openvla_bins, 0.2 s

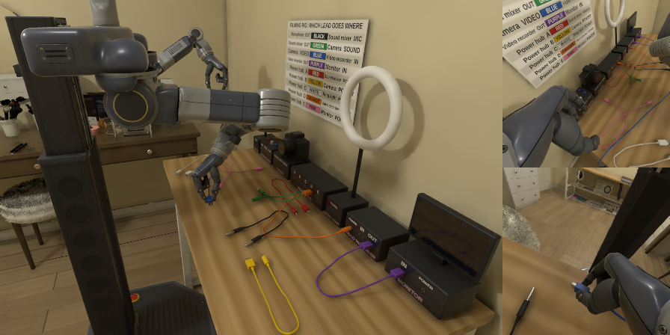R -132 95 954, 14 99 8, -93 16 -34, 0, tips 18 35 124, 16 56 125, 6 45 63, -10 43 56, -22 42 50. L -148 -344 1306, -8 99 10, -97 -10 20, 32, tips 15 -14 124, 15 -79 125, 6 -43 75, -10 -40 66, -21 -39 59. Base. Camera 567, 0 -91 -43

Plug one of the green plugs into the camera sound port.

128 128 128 126 129 128 0 128 128 128 128 128 128 128 128 128 128 128 128 128 128 128 128 128 128 128 128 128 84 128 128 128 128 128 128 128 128 128 128 128 128 128 128 128 128 128 128
